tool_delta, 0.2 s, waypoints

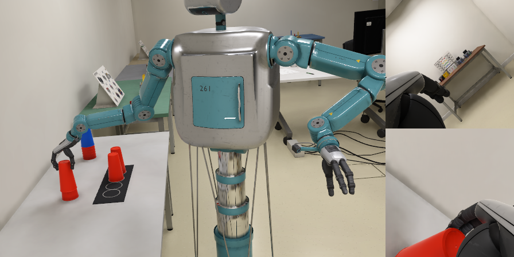R -634 674 1672, 0 100 0, -99 0 11, 52, tips 15 11 124, 22 78 125, 4 77 126. L 367 534 1005, 3 87 -50, -6 50 86, 96, tips 15 12 123, 21 -106 124, 4 -106 125. Base. Camera 826, -2 30 95, 100 7 0

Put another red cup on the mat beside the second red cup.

R500500402501501500485t500504500i500498501m500499499 L499500500499500501500 B500501501
